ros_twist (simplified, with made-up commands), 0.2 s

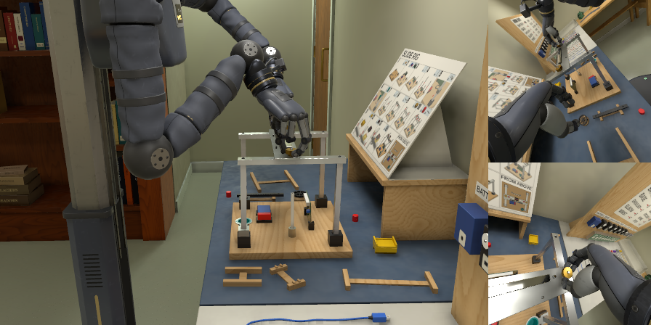R 362 -118 1072, 0 0 -100, 76 -65 0, 19, tips 15 32 123, 23 67 125, 6 65 124, -10 40 62, -21 40 56. L 358 261 1042, 2 -14 -99, -14 98 -14, 33, tips 15 -23 124, 23 -70 125, 6 -71 125, -10 -40 66, -22 -39 59. Base. Camera 251 -1112 1362, 1 95 -30, 100 -2 -2

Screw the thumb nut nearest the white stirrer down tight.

right_twist: {linear: {x: -0.001, y: 0.001, z: 0.026}, angular: {x: 0.00, y: 0.00, z: 0.00}}
right_gripper: {position: 0.034}
right_thumb: {thumb_x: -0.003, thumb_y: -0.053, thumb_z: 0.012}
right_index: {index_x: 0.004, index_y: 0.023, index_z: 0.005}
right_middle: {middle_x: 0.000, middle_y: 0.026, middle_z: 0.011}
right_ring: {ring_x: 0.000, ring_y: 0.000, ring_z: 0.007}
right_little: {little_x: -0.001, little_y: -0.003, little_z: 0.011}
left_twist: {linear: {x: 0.000, y: 0.000, z: 0.000}, angular: {x: 0.00, y: 0.00, z: 0.00}}
left_gripper: {position: 0.033}
left_thumb: {thumb_x: 0.000, thumb_y: 0.000, thumb_z: 0.000}
left_index: {index_x: 0.000, index_y: 0.000, index_z: 0.000}
left_middle: {middle_x: 0.000, middle_y: 0.000, middle_z: 0.000}
left_ring: {ring_x: 0.000, ring_y: 0.000, ring_z: 0.000}
left_little: {little_x: 0.000, little_y: 0.000, little_z: 0.000}
cmd_vel: {linear: {x: 0.000, y: 0.000}, angular: {z: 0.00}}
